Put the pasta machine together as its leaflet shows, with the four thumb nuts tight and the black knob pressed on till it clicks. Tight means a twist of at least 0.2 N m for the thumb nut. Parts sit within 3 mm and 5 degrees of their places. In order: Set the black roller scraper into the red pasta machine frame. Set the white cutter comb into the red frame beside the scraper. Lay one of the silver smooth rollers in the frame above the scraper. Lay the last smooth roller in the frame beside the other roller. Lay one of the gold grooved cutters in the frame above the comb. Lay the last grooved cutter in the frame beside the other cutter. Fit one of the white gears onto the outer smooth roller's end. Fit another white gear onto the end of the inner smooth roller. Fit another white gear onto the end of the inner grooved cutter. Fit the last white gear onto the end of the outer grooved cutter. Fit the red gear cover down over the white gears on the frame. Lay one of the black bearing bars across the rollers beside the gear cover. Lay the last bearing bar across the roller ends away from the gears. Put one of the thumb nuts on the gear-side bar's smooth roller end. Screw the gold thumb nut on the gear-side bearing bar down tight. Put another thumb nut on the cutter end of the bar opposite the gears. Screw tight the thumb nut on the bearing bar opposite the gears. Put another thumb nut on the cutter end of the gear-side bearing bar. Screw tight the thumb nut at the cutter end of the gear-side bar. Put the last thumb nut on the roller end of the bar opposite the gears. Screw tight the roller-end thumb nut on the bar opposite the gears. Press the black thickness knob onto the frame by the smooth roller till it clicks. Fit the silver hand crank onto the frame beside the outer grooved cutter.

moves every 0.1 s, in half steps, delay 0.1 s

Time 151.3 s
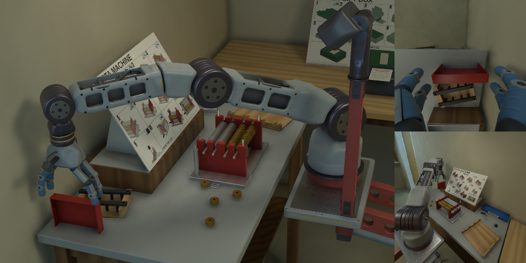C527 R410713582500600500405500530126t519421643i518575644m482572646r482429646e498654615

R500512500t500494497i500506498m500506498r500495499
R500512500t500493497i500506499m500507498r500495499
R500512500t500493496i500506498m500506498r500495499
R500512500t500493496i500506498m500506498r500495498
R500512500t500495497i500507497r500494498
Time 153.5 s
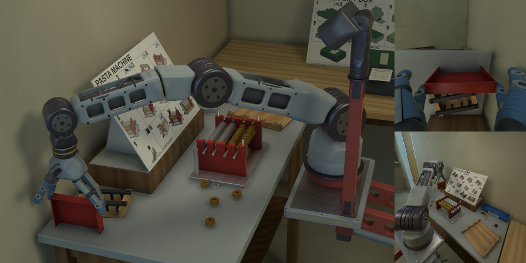C527 R410721582500600500405500530126t519406635i518593637m482576646r482426647e499654615

Rm500496501
Rm500491503r500509503
Rm500489504r500507502
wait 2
R503482501
R511462503
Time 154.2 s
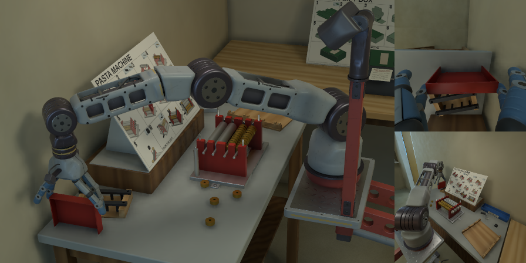C527 R410720582500600500405500530126t519406635i518593637m482577644r482429647e499654615

R533448513498500501500
R556448525
R580450535
R591460538
R596464539
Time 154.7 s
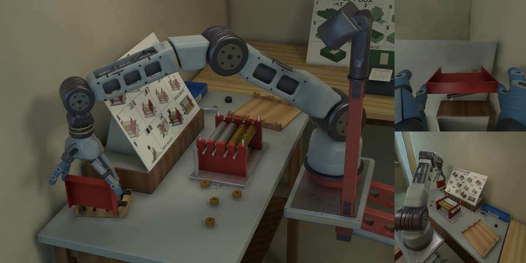C527 R426708589499600499405499530126t519406635i518593637m482577644r482429647e513628621

R595466540
R597466541501502497500
R597464541
R596464539
R595464540
